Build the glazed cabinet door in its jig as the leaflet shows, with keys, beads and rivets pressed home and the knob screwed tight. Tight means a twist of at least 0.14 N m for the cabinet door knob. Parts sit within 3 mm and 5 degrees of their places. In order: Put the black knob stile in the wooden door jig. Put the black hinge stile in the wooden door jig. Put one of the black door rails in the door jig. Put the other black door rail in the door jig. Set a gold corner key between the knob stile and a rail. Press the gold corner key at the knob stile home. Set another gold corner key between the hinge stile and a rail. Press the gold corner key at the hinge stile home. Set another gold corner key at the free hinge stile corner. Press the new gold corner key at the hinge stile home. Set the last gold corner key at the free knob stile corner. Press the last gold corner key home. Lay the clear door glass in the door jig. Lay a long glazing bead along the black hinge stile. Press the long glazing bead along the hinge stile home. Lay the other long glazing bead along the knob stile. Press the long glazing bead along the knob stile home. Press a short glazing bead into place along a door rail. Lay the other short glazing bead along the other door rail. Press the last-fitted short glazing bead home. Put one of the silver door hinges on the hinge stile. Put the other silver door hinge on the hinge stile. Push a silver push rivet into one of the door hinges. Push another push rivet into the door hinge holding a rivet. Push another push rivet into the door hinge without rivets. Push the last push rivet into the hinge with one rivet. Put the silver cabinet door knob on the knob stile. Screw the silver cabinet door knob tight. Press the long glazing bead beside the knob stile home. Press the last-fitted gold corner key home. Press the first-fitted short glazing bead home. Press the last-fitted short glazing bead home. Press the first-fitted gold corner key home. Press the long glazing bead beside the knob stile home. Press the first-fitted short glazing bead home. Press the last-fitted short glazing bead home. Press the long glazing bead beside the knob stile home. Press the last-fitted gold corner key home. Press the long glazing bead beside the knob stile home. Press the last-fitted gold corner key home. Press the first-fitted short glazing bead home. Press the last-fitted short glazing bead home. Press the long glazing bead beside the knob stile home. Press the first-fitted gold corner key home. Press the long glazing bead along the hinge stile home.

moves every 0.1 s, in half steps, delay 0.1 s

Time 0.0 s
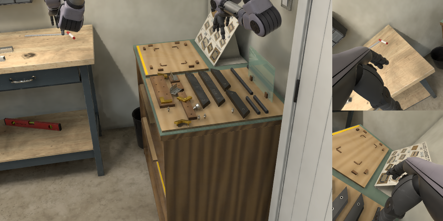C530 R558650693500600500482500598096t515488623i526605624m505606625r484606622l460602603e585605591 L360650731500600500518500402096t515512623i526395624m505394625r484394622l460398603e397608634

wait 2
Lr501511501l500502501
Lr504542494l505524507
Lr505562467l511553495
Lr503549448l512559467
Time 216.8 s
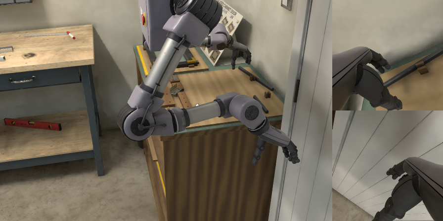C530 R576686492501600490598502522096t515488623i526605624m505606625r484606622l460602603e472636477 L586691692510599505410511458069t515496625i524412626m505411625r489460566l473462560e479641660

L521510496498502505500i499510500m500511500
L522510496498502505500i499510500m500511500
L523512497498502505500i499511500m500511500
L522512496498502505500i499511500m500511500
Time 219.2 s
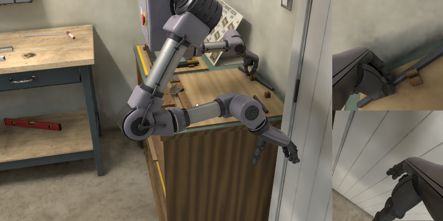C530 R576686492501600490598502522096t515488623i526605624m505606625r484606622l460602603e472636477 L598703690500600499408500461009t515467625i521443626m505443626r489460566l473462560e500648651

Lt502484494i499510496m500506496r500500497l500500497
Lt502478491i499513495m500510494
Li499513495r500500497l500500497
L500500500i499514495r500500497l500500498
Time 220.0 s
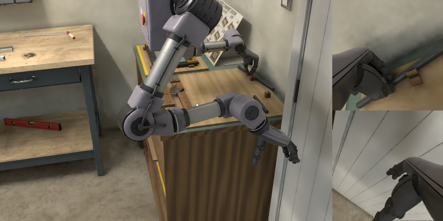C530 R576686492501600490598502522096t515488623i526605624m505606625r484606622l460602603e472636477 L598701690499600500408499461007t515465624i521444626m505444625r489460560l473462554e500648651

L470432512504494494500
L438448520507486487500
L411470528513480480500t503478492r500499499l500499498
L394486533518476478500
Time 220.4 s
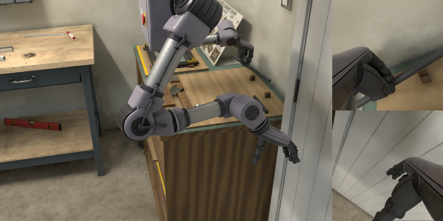C530 R576686492501600490598502522096t515488623i526605624m505606625r484606622l460602603e472636476 L590689693506600504411507455007t515465624i521444626m505444625r488459557l473461553e489644658

L386488536518474478500
L391490536518474478500
L394490535518472478500
L396494534518470482500
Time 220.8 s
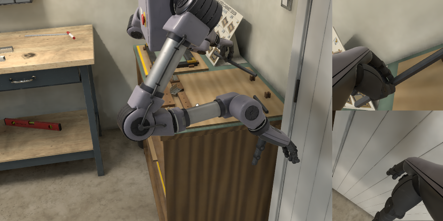C530 R576686492500600491598502522096t515488623i526605624m505606625r484606622l460602603e472636476 L568686701519596520423527442007t515465624i521444626m505444625r488458557l472461551e463630667

L402494533517470485500
L410494534516468488500
L414494534514466488500
L417494535513462491500
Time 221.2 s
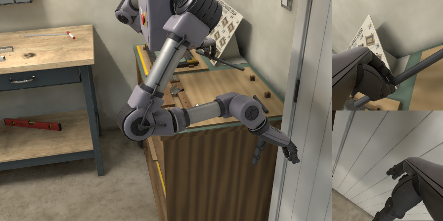C530 R576686492500600490598502522096t515488623i526605624m505606625r484606622l460602603e472636476 L549685708523591535441542431007t515465624i521444626m505444625r488458557l472461551e452614673

L423496534513462494500
L431498532510462497500
L435498530508460498500
L443498529504460500500
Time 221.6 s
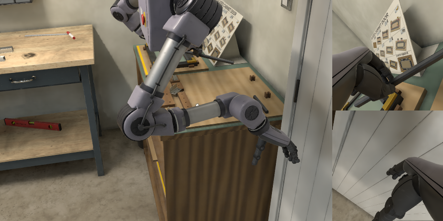C530 R576686492501600490598502522096t515488623i526605624m505606625r484606622l460602603e472636476 L535684714517587546460549422007t515465624i521444626m505444625r488458557l472461551e448611672

L447498529503460501500
L452500529503460501500
L453500528501460502500
L459502525498458501500
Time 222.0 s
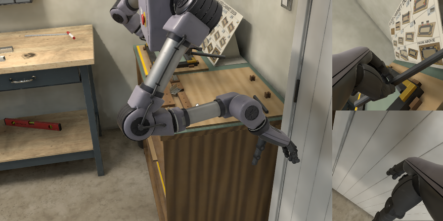C530 R576686492501600490598502522096t515488623i526605624m505606625r484606622l460602603e472636476 L522683721502586551486551415007t515465624i521444626m505444625r488458557l472461551e447612670

L464500527498460501500
L466502526496460500500
L468500525496458500500
L472500525495460498500
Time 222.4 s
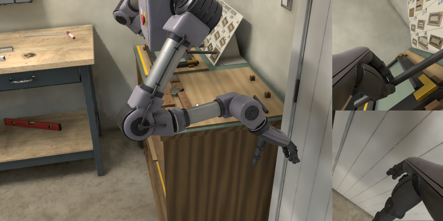C530 R576686492501600490598502522096t515488623i526605624m505606625r484606622l460602603e472636477 L514683726489587548511549414007t515465624i521444626m505444625r488458557l472461551e450614671

L476502523493460499500
L477502525492460497500
L476502523492460497500
L478500522494460496500
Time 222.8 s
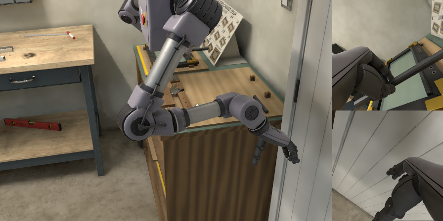C530 R576686492501600490598502522096t515488623i526605624m505606625r484606622l460602603e472636477 L508684730478589539536545418007t515465624i521444626m505444625r488458557l472461551e455615675

L479500521493460495500
L482502522492462493500
L480502523492462493500
L482502522494462492500
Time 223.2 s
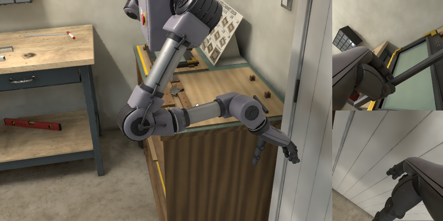C530 R576686492501600490598502522096t515488623i526605624m505606625r484606622l460602603e472636476 L503684735473592527559538429007t515465624i521444626m505444625r488458557l472461551e461611681

L483502520494462492500
L484502521494462492500
L484502521493462490500
L484502521495462489500
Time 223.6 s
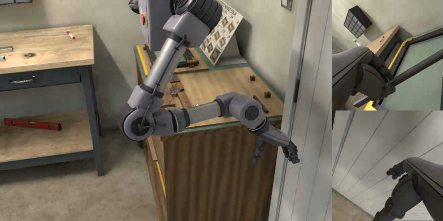C530 R576686492501600490598502522096t515488623i526605624m505606625r484606622l460602603e472636476 L499685738473595516578531446007t515465624i521444626m505444625r488458557l472461551e467608686

L485502519495462489500
L485504519496462488500
L485502519498462487500
L485502519498464487500
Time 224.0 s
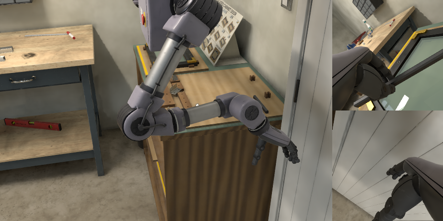C530 R576686492501600490598502522096t515488623i526605624m505606625r484606622l460602603e472636476 L496686742478597506592523469007t515465624i521444626m505444625r488458557l472461551e471604690

L487502518498464487500
L487504518500462487500t504478492m500509497r500499499l500499500
L486504516500462487500
L487504518501462488500
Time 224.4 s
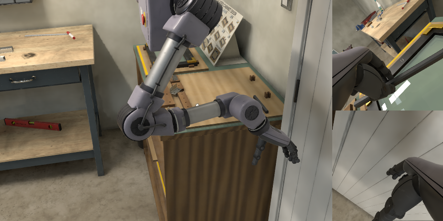C530 R576686492501600490598502522096t515488623i526605624m505606625r484606622l460602603e472636476 L494687745486599500599514495007t515465624i521444626m505444625r488457556l472460551e475602692

L487506518501464488500
L486512516502464486500
L486518516502464486500
L489524514502470490500
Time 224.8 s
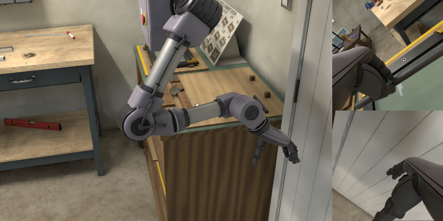C530 R576686492501600490598502522096t515488623i526605624m505606625r484606622l460602603e472636476 L491689749496600499598504521007t516466624i521444626m505444625r488457556l472460551e478604692

L495528507501482493500
L496522502501492497500
L498512501
hold
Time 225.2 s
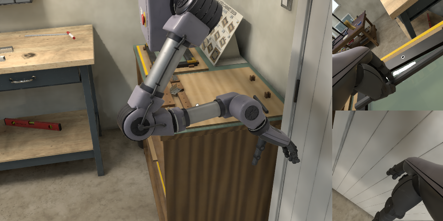C530 R576686492501600490598502522096t515488623i526605624m505606625r484606622l460602603e472636477 L490694750501600499594500533007t516466624i521444626m505444625r488457556l472460551e483611690

hold
L498500501503500501500
L496502497508504507500
L494506496512506514500
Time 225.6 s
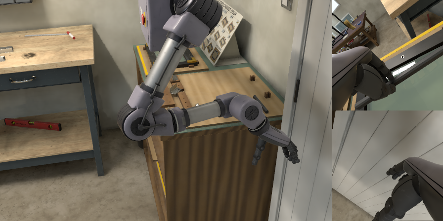C530 R576686492501600490598502522096t515488623i526605624m505606625r484606622l460602603e472636477 L490694750500600500594500533007t516466624i521444626m505444625r488457556l472460551e484612690

L496512496510504511500
L499516498504502504500
L500516500
L497516499
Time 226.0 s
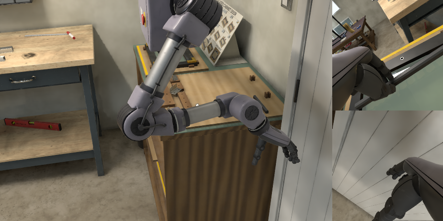C530 R576686492501600490598502522096t515488623i526605624m505606625r484606622l460602603e472636477 L489696750494600505595504530007t516466624i521444626m505444625r488457556l472460551e483614688

L490512498500510500500
L480510496500518500500
L478506495500524500500
L480504496500524500500
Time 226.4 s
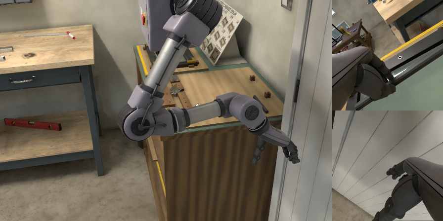C530 R576686492501600490598502522096t515488623i526605624m505606625r484606622l460602603e472636477 L487699749494600506597505522007t516466624i521444626m505444625r488457556l472460551e481615687

L488500499
L496500500500506500500
Lt502478492i499514494m500508496
hold
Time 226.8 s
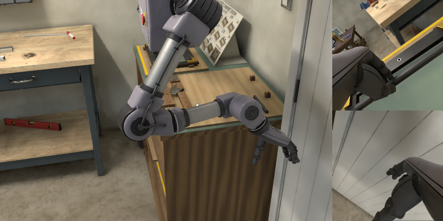C530 R576686492501600490598502522096t515488623i526605624m505606625r484606622l460602603e472636476 L485699749495600506599505513007t516466624i521444626m505445625r488457556l472460551e475612688

Lt501484495i499511496m500506497
Lt500494498i500504499m500502499
Lt501500500i500499500m500499500
Lt500501500
Li500499500m500499500
Lt500501500m500499500
Lt500503500i500497500m500497500
Lt500506500i501492499m500493500r500501503l500501502
Li501493499r500502506l501502505
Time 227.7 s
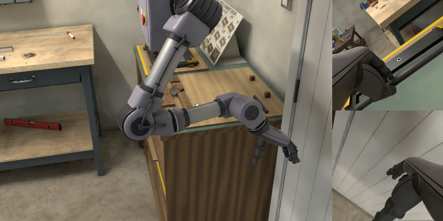C530 R576686492501600490598502522096t515488623i526605624m505606625r484606622l460602603e472636477 L485699749495600506599505513012t516469625i521441626m505442625r488457556l472460551e475612688

Lt499503499i500496499m500495500r500503507l501502506
Lt499500500m500495501r500502506l500501505
L497500499t499498500i500501500r500501504l500500503
L498498501m500495501l500500502
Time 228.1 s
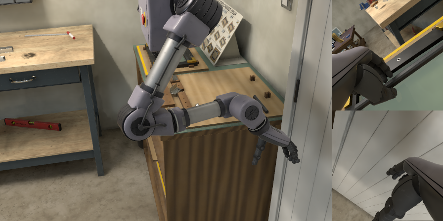C530 R576686492501600490598502522096t515488623i526605624m505606625r484606622l460602603e472636477 L485699749495600506599505513022t515473624i522435625m505438624r489460563l473462557e475612688

L496496515499498498500t500498500m500495501r500500502
L493494530496496496500
L491494540495496494500m500496501
L491494540496496496500m500498501
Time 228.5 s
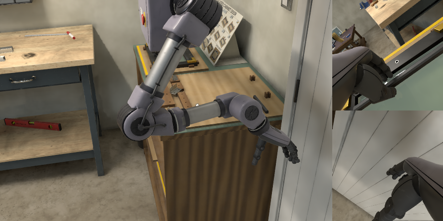C530 R576686492501600490598502522096t515488623i526605624m505606625r484606622l460602603e472636477 L484698752496600505599503515021t515471625i522436625m505434625r489460566l473462559e478613688

L493492544497496495500m500501500
L490494534496496496500m500503500
L479498515
L468502498
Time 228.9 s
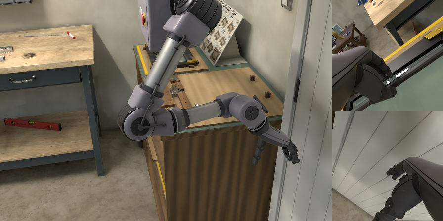C530 R576686492501600490598502522096t515488623i526605624m505606625r484606622l460602603e472636477 L482697760500600501598499518021t515471625i522436625m505434625r489460566l473462559e494617688

L460500495
L470498495
L485500496500500500500
L493498499
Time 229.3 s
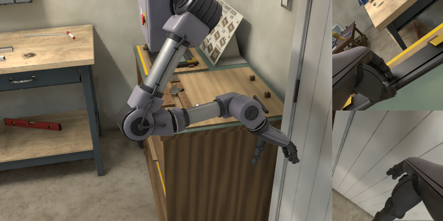C530 R576686492501600490598502522096t515488623i526605624m505606625r484606622l460602603e472636476 L476697759500600501598500518020t515471625i522436625m505436625r489460566l473462559e487615688

L498492501
L498486501
L492488497
L487496496
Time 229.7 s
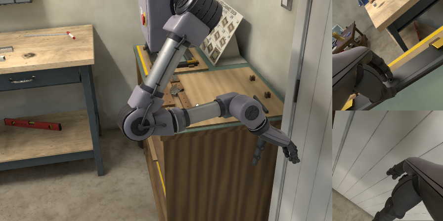C530 R576686492501600490598502522096t515488623i526605624m505606625r484606622l460602603e472636476 L475695759500600501598500518021t515471625i522436625m505436625r489460566l473462559e484613689

L489502496
L497508499
L503510501
L500510500
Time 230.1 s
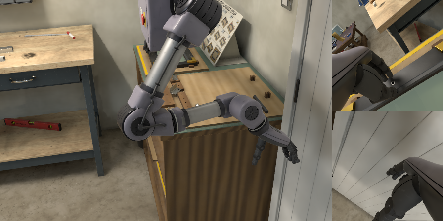C530 R576686492501600490598502522096t515488623i526605624m505606625r484606622l460602603e472636476 L473695758500600501598500518021t515471625i522436625m505436625r489460566l473462559e481611689

hold
hold
L499500498t502499500
L499482498t502501500i500498500m500498500
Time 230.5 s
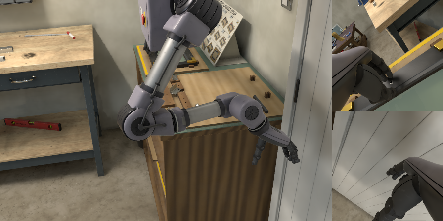C530 R576686492501600490598502522096t515488623i526605624m505606625r484606622l460602603e472636477 L473696759500600500598500518021t514472625i522436625m505436625r489460566l473462559e483613689

L497460499
L498454501i500498500m500498500
L502462499t500501500
L503480496
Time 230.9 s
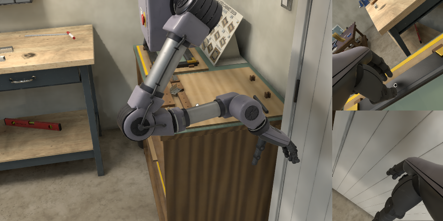C530 R576686492501600490598502522096t515488623i526605624m505606625r484606622l460602603e472636476 L473691759500600501598500518024t515473625i522434625m505434625r489460566l473462559e477603692

hold
hold
hold
hold
R500490500e500490500 L500490500e500492500
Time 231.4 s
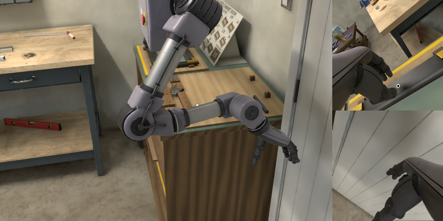C530 R576686492501600490598502522096t515488623i526605624m505606625r484606622l460602603e472636476 L473688758500600501598500518025t515473625i522433625m505433626r489460566l473462559e476598694

R500476500e500476500 L500476500e500476500
R500460500e499462498 L500458500e499456503
R500448500e500456496 L500448500e499438507
R500446500e502454495 L500446500e499434507
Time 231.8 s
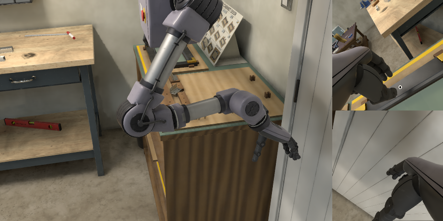C530 R576681492501600490598502522096t515488623i526605624m505606625r484606622l460602603e472632476 L473683758500600500598500518025t515473625i522433625m505433626r489460566l473462559e476593694

R500452500e501456497 L500450500e500444504
R500458500e501456502 L499458498e500458500
R500458500e499456503 L499458498e499460498
R500462500e500456504 L500464500e501472493
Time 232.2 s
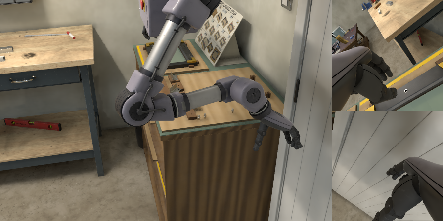C530 R576671492501600490598502522096t515488623i526605624m505606625r484606622l460602603e472623476 L473673759500600500598500518025t515473625i522433625m505433626r489460566l473462559e476582695

R500476500e499466507 L500476500e502490490
hold
hold
hold
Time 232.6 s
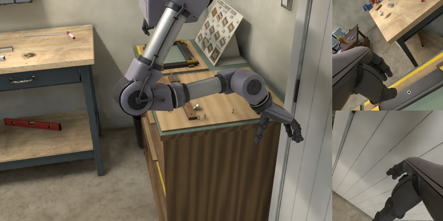C530 R576666492500600490598502522096t515488623i526605624m505606625r484606622l460602603e472616477 L473668758500600500598500518025t515473625i522433625m505433626r489460566l473462559e476579694

hold
L501498502
B496498497
B486492488
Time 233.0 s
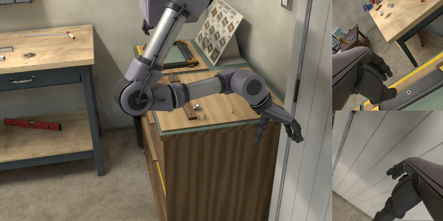C530 R576666492501600490598502522096t515488623i526605624m505606625r484606622l460602603e472616477 L474668759500600500598500518025t515473625i522433625m505433626r489460566l473462559e476579694

B473484477
B460476466
B453472460
B451472458
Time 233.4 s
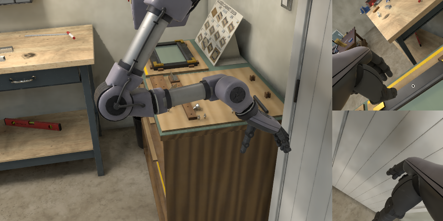C530 R560666478500600490599502515096t515488623i526605624m505606625r484606622l460602603e459616471 L477668751500600500599500510025t515473625i522433625m505433626r489460566l473462559e475579688

B456475462
B466480470
B480488483
hold
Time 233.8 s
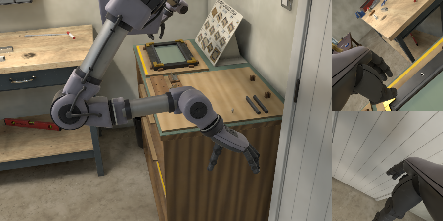C530 R536666460499600490600502505096t515488623i526605624m505606625r484606622l460602603e434616462 L481668739500600500600500501025t515473625i522433625m505433626r489460566l473462559e473579676

hold
hold
hold
hold
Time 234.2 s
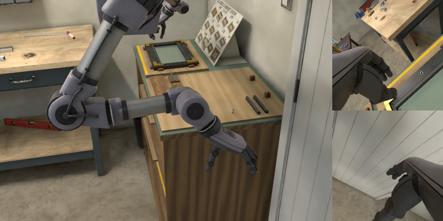C530 R536666460499600490600502505096t515488623i526605624m505606625r484606622l460602603e431616462 L482668740500600500600500500025t515473625i522433625m505433626r489460566l473462559e473579675

hold
L523502488496508501500t500498500i500501500m500502500
L549504472491516502500t500496499m500502499
L577506456487526502500t500490497i500504499m500505498r500499498l500500499
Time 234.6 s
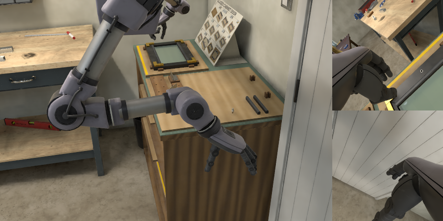C530 R536666460499600490600502505096t515488623i526605624m505606625r484606622l460602603e431616462 L484668738499600498600501497023t515472625i522434625m505434625r489460566l473462559e473579675

L588506447484532502500t500499500i500501500m500501500r500499500l500500501
L593508444484534502500t500503501m500499501l500500501
L590508441485536504500r500500501
L586510439488538504500
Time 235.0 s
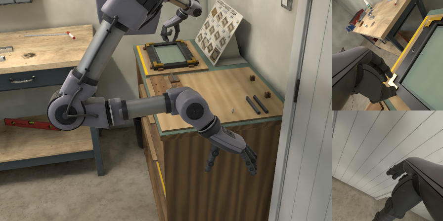C530 R536666459499600490600502505096t515488623i526605624m505606625r484606622l460602603e431616462 L502669727496599489597501475020t515470624i522435625m505436625r489459566l473462560e475584674

L579510439491538504500
L575512440492538503500
L569512439492538503500
L566512438495538504500
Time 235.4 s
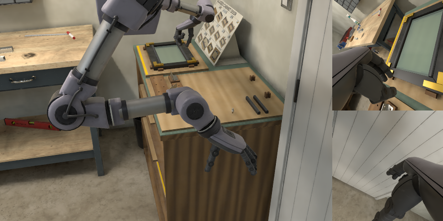C530 R536666459499599490600502505096t515488623i526605624m505606625r484606622l460602603e431616462 L518671714489598484586501449021t515471624i522435625m505435625r489459566l473462560e478595668

L560512440497538502500
L556514438498538501500
L554514438498540501500
L552514439498540501500
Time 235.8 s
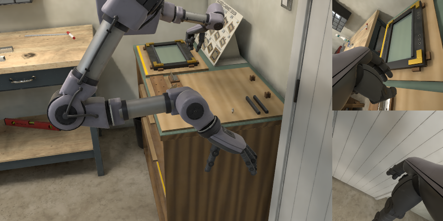C530 R536666459499599490600502505096t515488623i526605624m505606625r484606622l460602603e431616462 L530673702483598486569502428021t515471624i522435625m505435625r489459566l473462560e481607659

L549512442499538498500
L548512440499538498500
L545514439500540497500
L544514438502540499500
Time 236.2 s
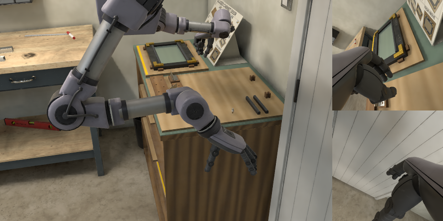C530 R536666459499599490600502505096t515488623i526605624m505606625r484606622l460602603e431616462 L540675690480597490547501412021t515471624i522435625m505435625r489459566l473462560e483616649

L540514440502538499500
L540514440500538497500
L539514441499540496500
L536514441499540496500
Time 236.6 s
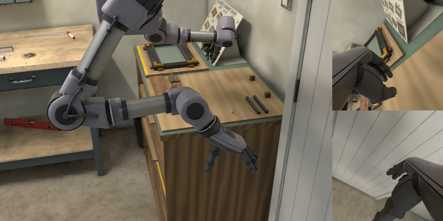C530 R536666459499599490600502505096t515488623i526605624m505606625r484606622l460602603e431616462 L549678678479598497521501402021t515471624i522435625m505435625r489459566l473462560e483624637

L536512441499538496500
L536512441499538496500
L533512443499538496500
L532514442499540496500
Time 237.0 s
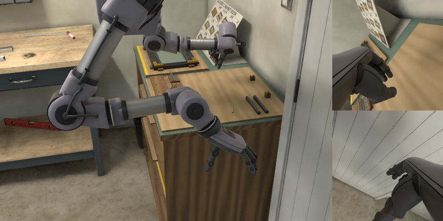C530 R536666459499600490600502505096t515488623i526605624m505606625r484606622l460602603e431616462 L556680666482598502493500400021t515471624i522435625m505435625r489459566l473462560e482630627

L532514442498540494500
L533514443498538494500
L531514445498538494500
L532514442496540495500
